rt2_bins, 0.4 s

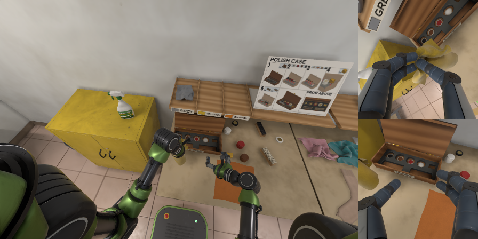R 437 -148 1045, 80 18 -58, 32 -93 15, 66, tips 0 -42 145, 12 41 147, -12 41 147. L 461 67 1128, 67 4 -74, -61 -54 -58, 0, tips 0 5 143, 12 -10 145, -12 -9 145. Base. Camera 105 10 1811, 59 9 -80, 14 -99 0

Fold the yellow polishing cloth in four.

0 128 155 148 147 111 132 122 128 128 128 128 128 128 128 128 128 144 124 141 158 104 99 255 128 128 128 128 128 128 128 128 128 128 128 128
